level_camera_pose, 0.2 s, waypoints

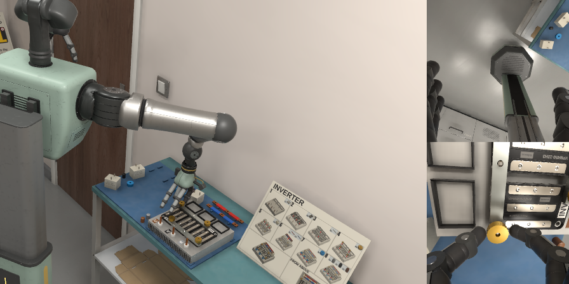R 32 1150 1530, -6 99 -9, -60 -11 -79, 27, tips 0 -23 145, 23 97 134, 0 21 146, -23 95 135. L -524 692 1795, 0 100 0, 94 0 -33, 126, tips 0 76 145, 23 -74 147, 0 -74 147, -23 -74 147. Base. Camera 1239, 7 49 87, 99 -14 0
R508787632494599491440489421027t500500500i500500500m500500500r500500500 L369673699500600500594500467126t500500500i500500500m500500500r500500500 B500500500

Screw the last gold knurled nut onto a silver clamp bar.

R508787632498599489482489402027i500504497m500501500r500505496
